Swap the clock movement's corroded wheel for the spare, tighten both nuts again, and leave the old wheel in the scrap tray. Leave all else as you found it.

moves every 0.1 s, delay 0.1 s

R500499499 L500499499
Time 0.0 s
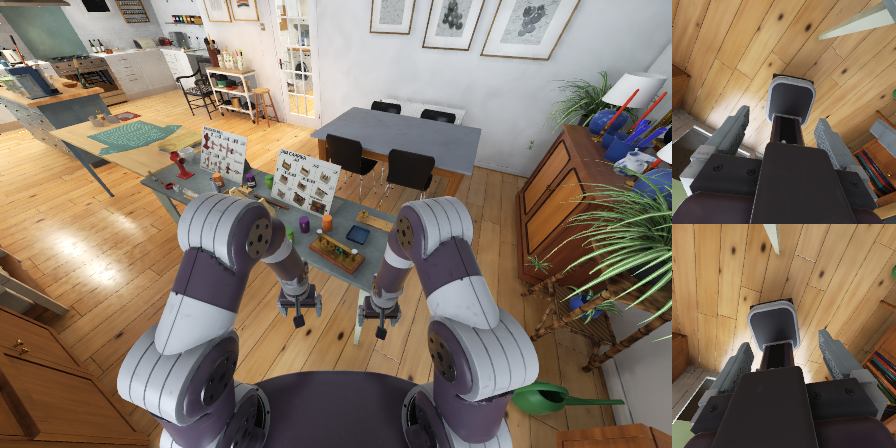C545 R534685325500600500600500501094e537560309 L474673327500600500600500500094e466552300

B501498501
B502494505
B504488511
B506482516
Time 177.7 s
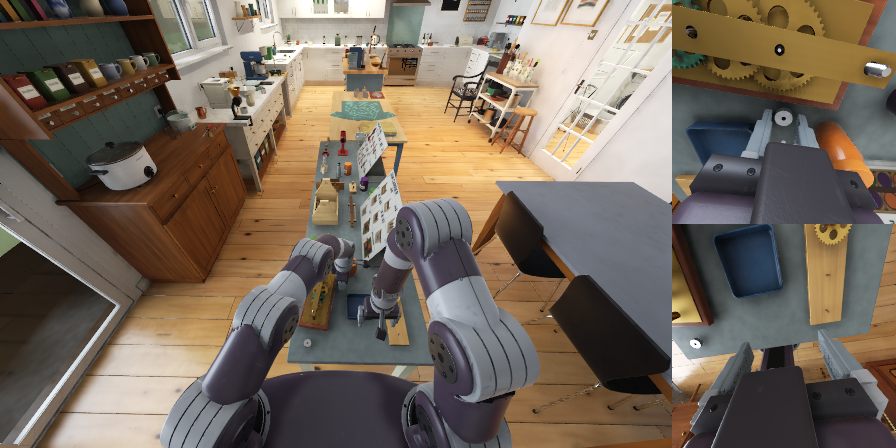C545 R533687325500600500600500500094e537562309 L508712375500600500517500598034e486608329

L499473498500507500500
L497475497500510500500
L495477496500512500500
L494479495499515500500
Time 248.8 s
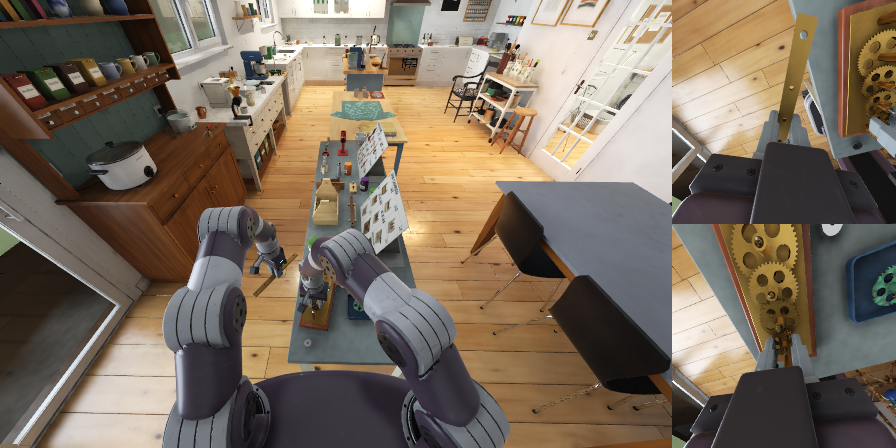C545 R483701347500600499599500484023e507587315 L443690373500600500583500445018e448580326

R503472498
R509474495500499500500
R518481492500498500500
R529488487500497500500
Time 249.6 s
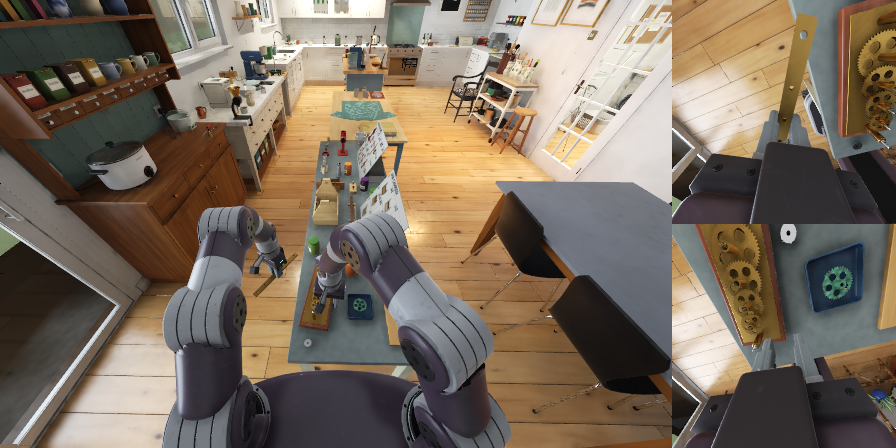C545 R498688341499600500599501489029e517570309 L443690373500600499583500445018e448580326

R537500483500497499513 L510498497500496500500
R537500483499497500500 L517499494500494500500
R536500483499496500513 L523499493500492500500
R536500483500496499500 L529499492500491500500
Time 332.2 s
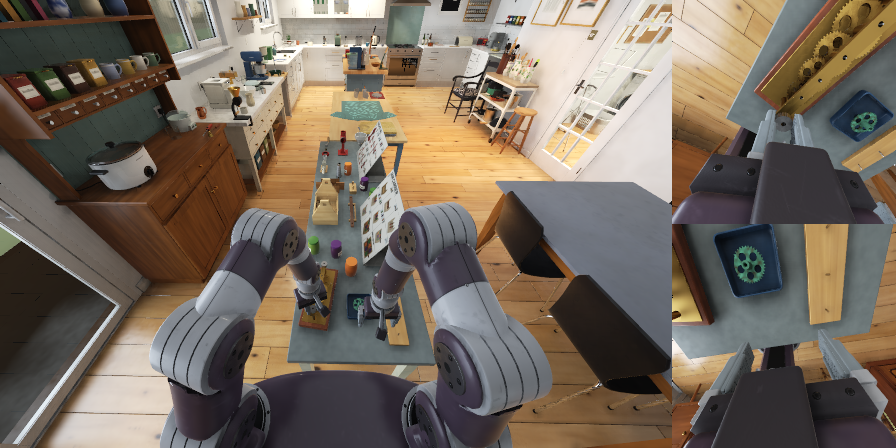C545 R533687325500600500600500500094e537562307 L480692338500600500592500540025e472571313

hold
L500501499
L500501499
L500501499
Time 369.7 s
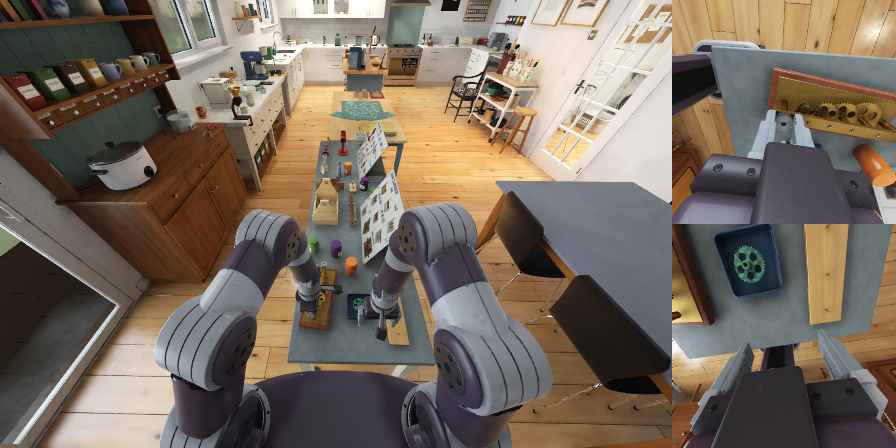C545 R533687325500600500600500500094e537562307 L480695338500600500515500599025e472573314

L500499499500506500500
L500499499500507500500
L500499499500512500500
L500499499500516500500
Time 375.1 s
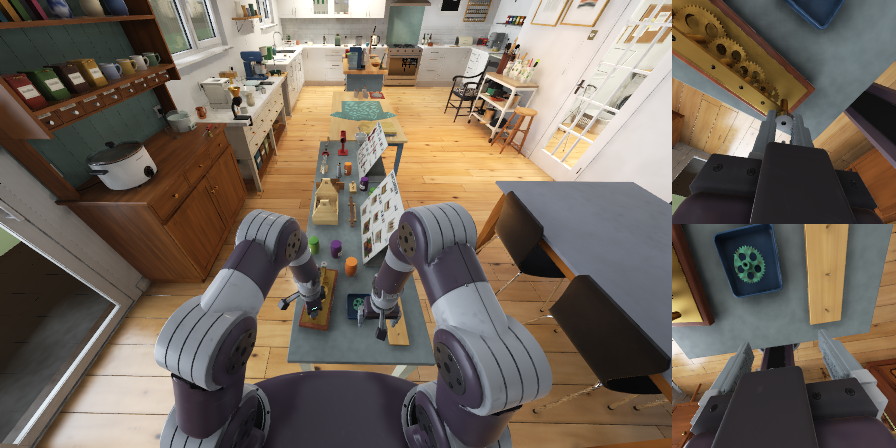C545 R533687325500600500600500500094e537562307 L480695338499600500535500406024e472573314

L500499499500505500500
L500499499500505500500
L500499499500505500500
L500499499500505500500
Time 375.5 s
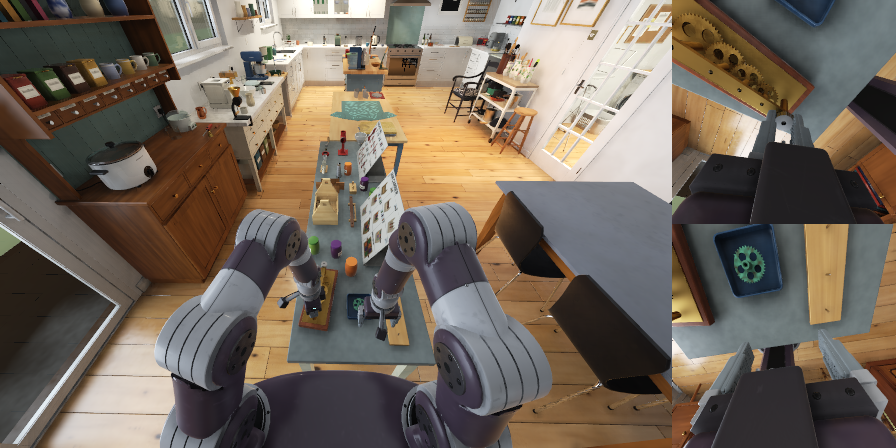C545 R533687325500600500600500500094e537562307 L480695338499600500528500404024e472573314

L500499499500505500500
L500499499500505500500
L500499499500505500500
L500499499500505500500
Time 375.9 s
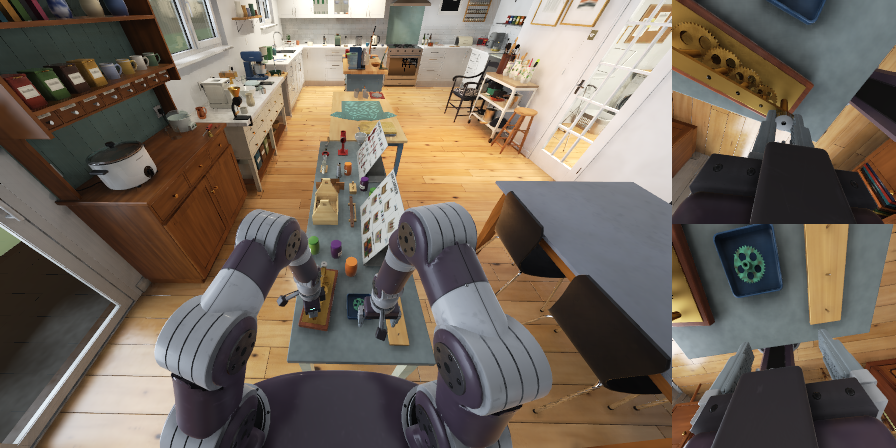C545 R533687325500600500600500500094e537562307 L480695338499600500522500402024e472573314

hold
hold
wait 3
L500499499500502500500
L500499499500503500500
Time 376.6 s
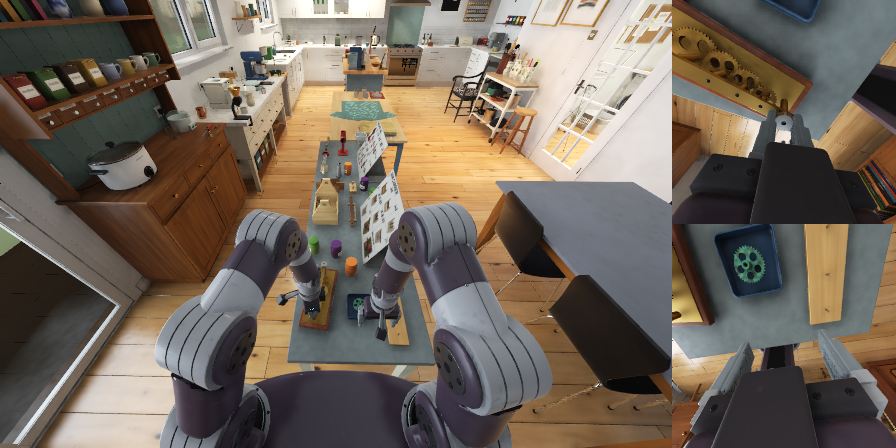C545 R533687325500600500600500500094e537562307 L480695338499600500518500402024e472573314

L500499499500504500500
L500499499500505500500
L500499499500505500500
L500499499500505500500
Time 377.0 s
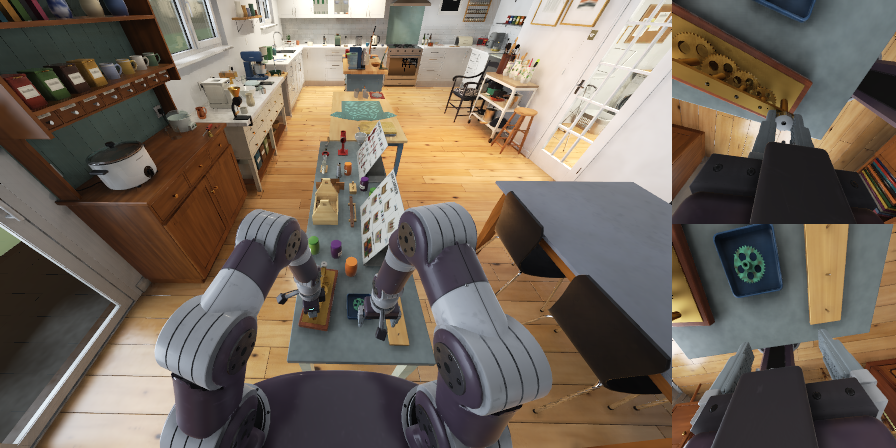C545 R533687325500600500600500500094e537562307 L480695338499600500513500401024e472573314

L500499499500504500500
L500499499500504500500
L500499499500503500500
hold
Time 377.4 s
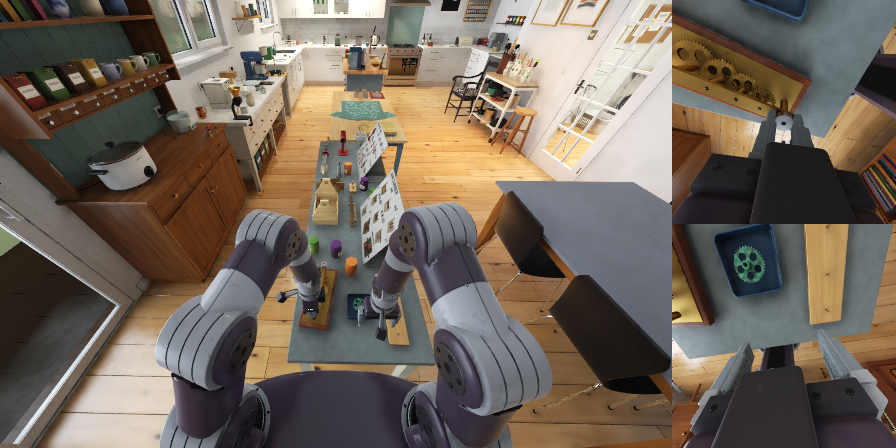C545 R533687325500600500600500500094e537562307 L480695338499600500508500400024e472573314

hold
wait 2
L500499499500502500500
L500499499500504500500
L500499499500504500500
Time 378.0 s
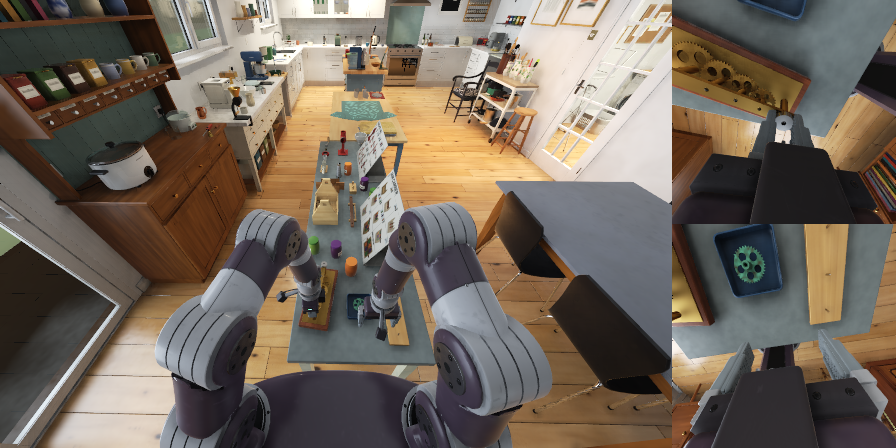C545 R533687325500600500600500500094e537562307 L480695338499600500506500400024e472573314

L500499499500504500500
hold
hold
hold
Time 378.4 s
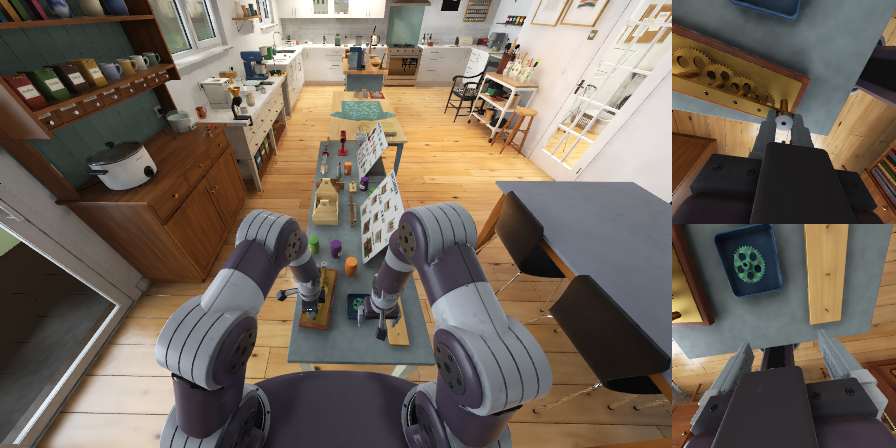C545 R533687325500600500600500500094e537562307 L480695338499600500502500400024e472573314

hold
hold
L500499499500501500519
hold
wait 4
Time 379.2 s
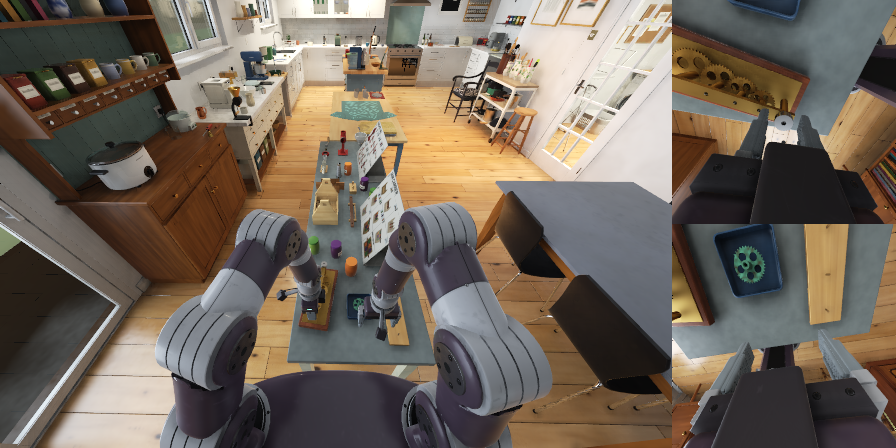C545 R533687325500600500600500500094e537562307 L480695338499600500501500400043e472573314

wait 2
L500496499500499500500
L500492499500498500500
L500487499500496500500
L500484499500495500500
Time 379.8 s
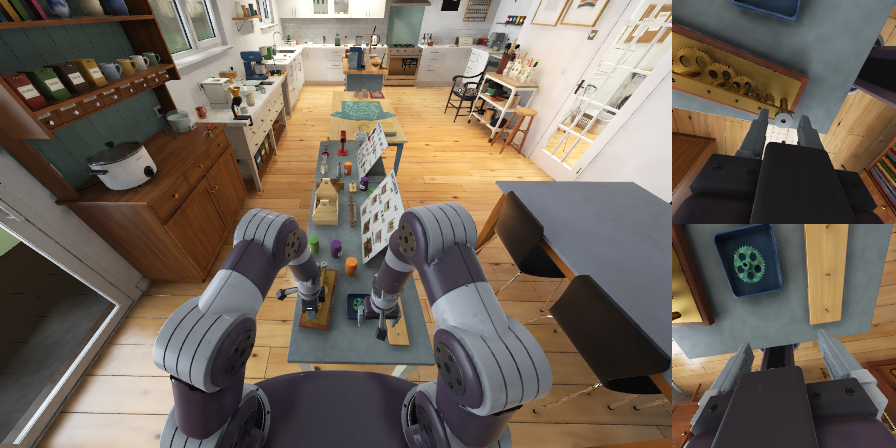C545 R533687325500600500600500500094e537562307 L480693338499600500503500400043e472571313

L500484498500493500500
L500485499500492500500
L500485499500491500500
L499485499500490500504
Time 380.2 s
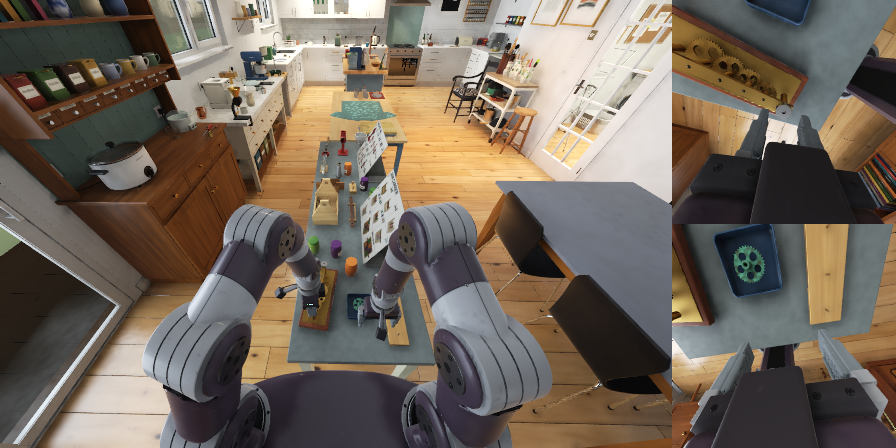C545 R533687325500600500600500500094e537562307 L480686338499600500513500401043e471566310

L499486499500490500500
L499487498499490500505
L499487498500489500500
L499487498500488500505
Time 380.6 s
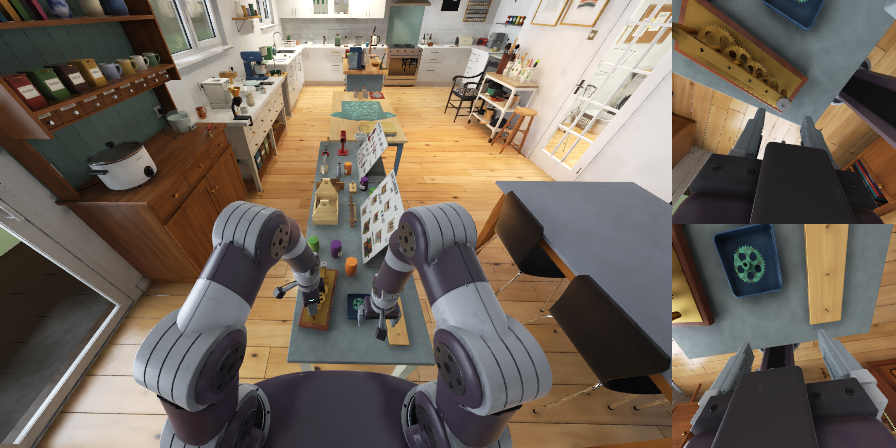C545 R533687325500600500600500500094e537562307 L480680338500600499528500404052e470562307

L499487498500488500500
L499487497500488500505
L498488497500488500500
L498489497500487500505
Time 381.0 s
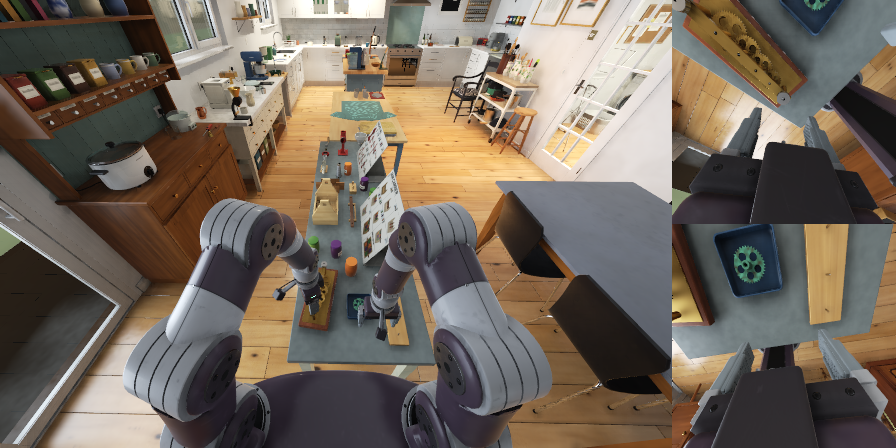C545 R533687325500600500600500500094e537562307 L480675337500600500545500411062e469559303

L498490497499487500500
L498490496499487500505
L498490496500486500500
L498491496500485500505
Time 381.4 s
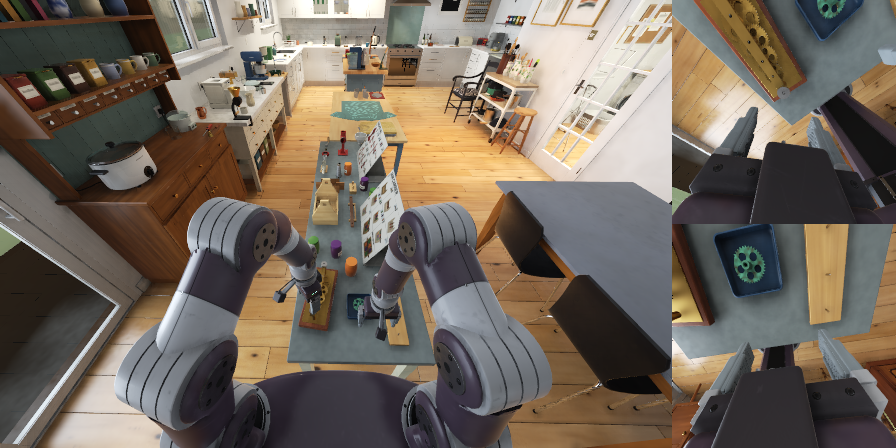C545 R533687325500600500600500500094e537562307 L479671336500600499561499421072e467556301

L497491496500484500500
L497492496500484500505
L497493496500484500500
L498493495500483500505
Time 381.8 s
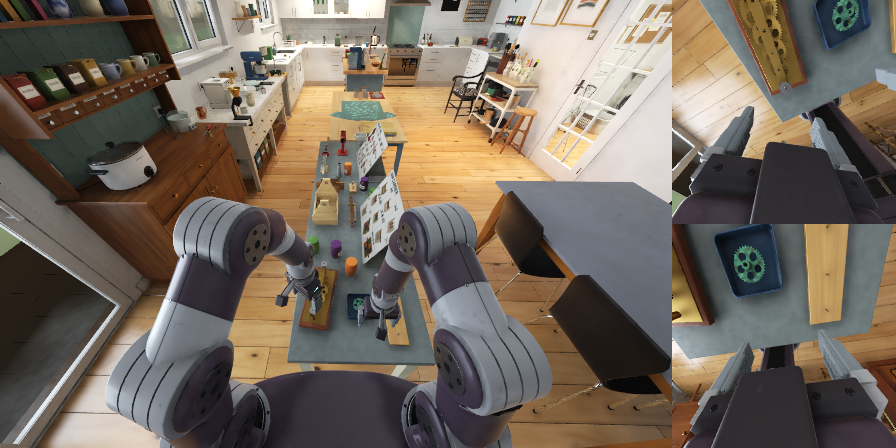C545 R533687325500600500600500500094e537562307 L478668335500600499578499438082e466553298

L498494495500483500500
L497495495500483500505
L496496495500482500500
L496496495500481500500
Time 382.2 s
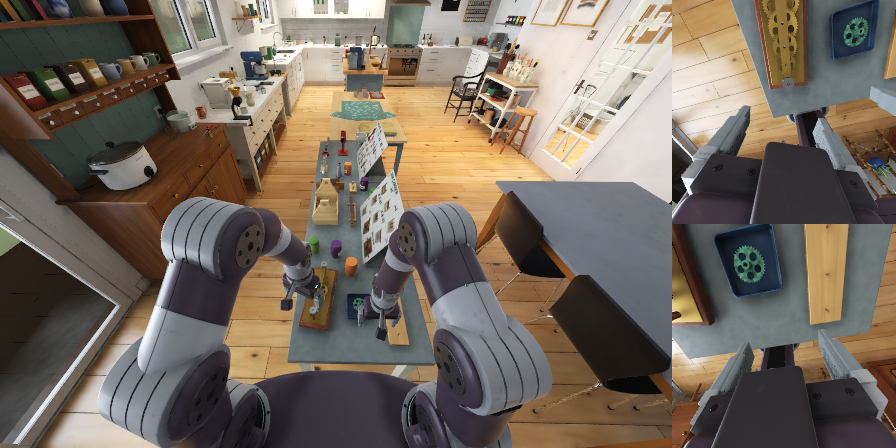C545 R533687325500600500600500500094e537562307 L476666333500600500591499459092e465551295

L497497495500482500500
L497498495500484500500
L498499496499488500500
L499499497500492500500
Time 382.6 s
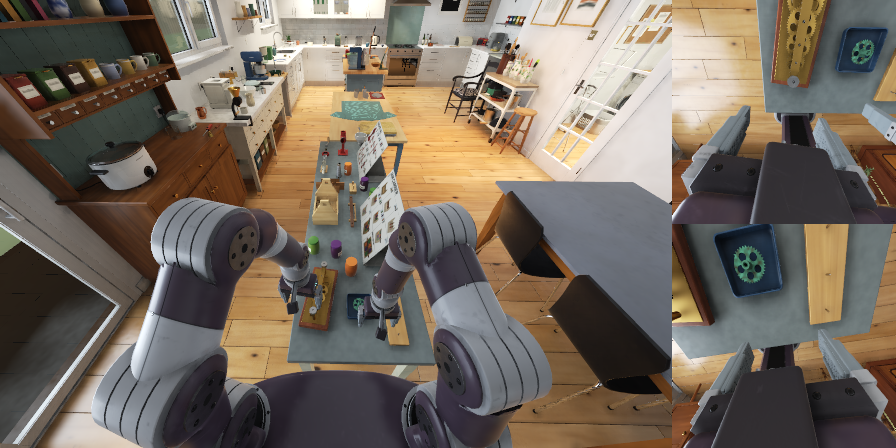C545 R533687325500600500600500500094e538562307 L475665331501600500599499484092e464550294

hold
hold
hold
hold
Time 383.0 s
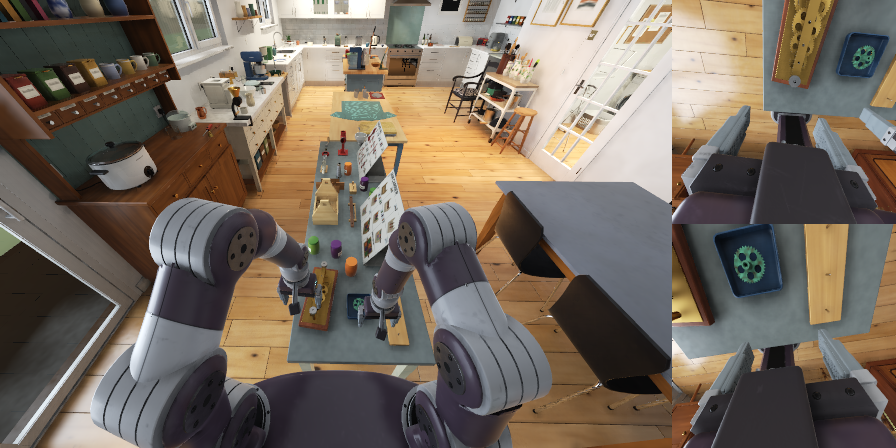C545 R533687325500600500600500500094e538562307 L475665331501600500599499488092e464550293

hold
hold
hold
hold
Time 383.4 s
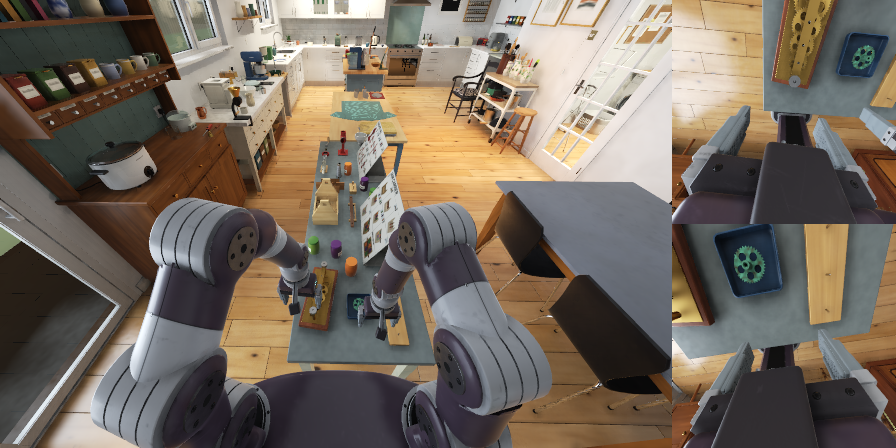C545 R533687325500600500600500500094e538562307 L475665331501600500599499488092e464550293

hold
hold
hold
hold
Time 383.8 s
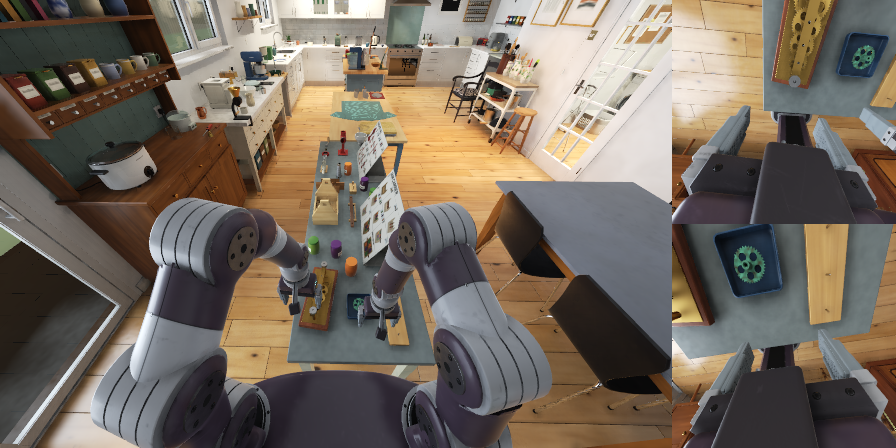C545 R533687325500600500600500500094e538562307 L475665331501600500599499488092e464550293

done
